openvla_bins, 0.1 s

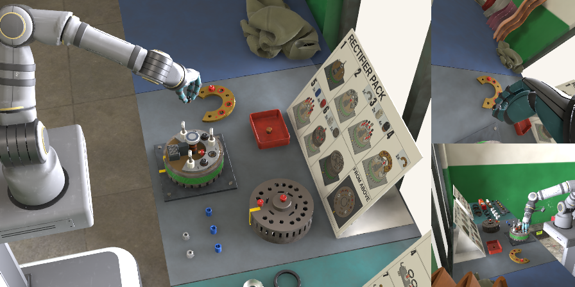R -70 -119 1610, 2 64 77, 64 -60 48, 8, tips 13 28 104, 20 49 105, 5 48 105. Base. Camera 1279, -2 -65 -76

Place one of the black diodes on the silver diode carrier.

135 134 116 128 128 128 0 128 128 128 128 128 128 128 128 128 128 128 128
